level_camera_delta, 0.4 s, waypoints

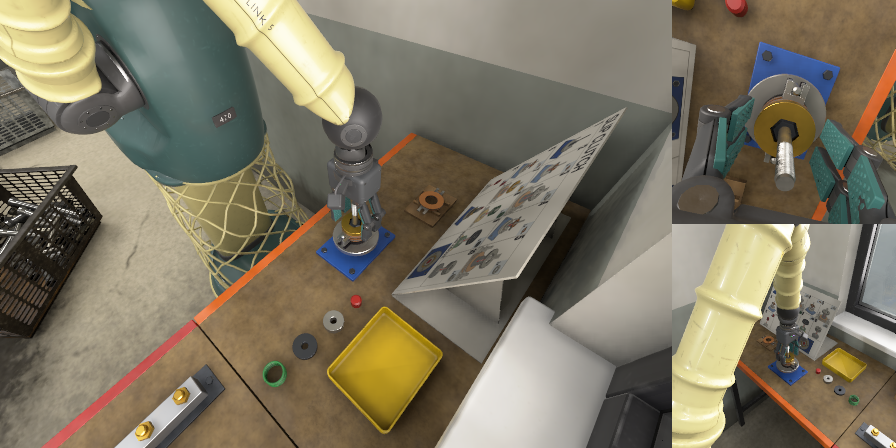R 5 491 394, 0 100 0, -73 0 68, 68. Base. Camera 588, -6 79 61, 100 7 0

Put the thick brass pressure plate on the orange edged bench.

R500500500500501500481 B501500500
